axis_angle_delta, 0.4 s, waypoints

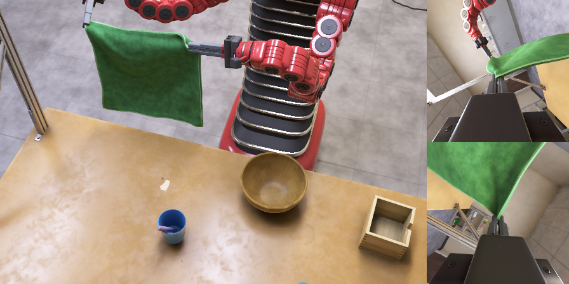R 519 -521 383, 95 26 -14, 2 43 90, 3. L 527 -193 383, -2 -99 -14, 33 13 -94, 3. Camera 1541 177 1409, -56 -17 -81, -29 96 0

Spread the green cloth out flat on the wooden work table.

right position: -0.1 -0.2 -0.1; rotation: -0.86 -0.48 -0.20 1.1; gripper: 0.0
left position: -0.2 -0.1 -0.1; rotation: -0.03 -0.95 -0.32 1.3; gripper: 0.0
